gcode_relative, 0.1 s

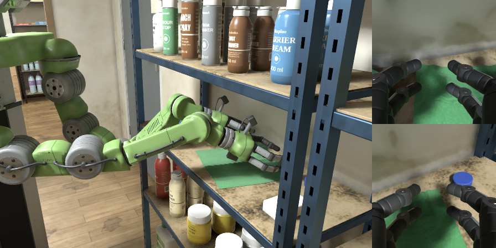R 826 156 60, 85 34 -41, 34 -94 -8, 35, tips 18 -26 146, 18 25 147, -18 26 147, -18 -26 146. L 723 321 63, 84 36 -41, 42 -90 8, 35, tips 18 26 146, 18 -25 146, -18 -26 146, -18 26 146. Camera 818 -678 452, -28 90 -34, 95 30 0

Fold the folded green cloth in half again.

T1 G91 G1 X-0.6 Y-1.2 Z0.0 A0.0 B0.0 C0.0 S35.4
T2 G91 G1 X-0.4 Y-0.5 Z0.2 A0.0 B0.0 C0.0 S34.7
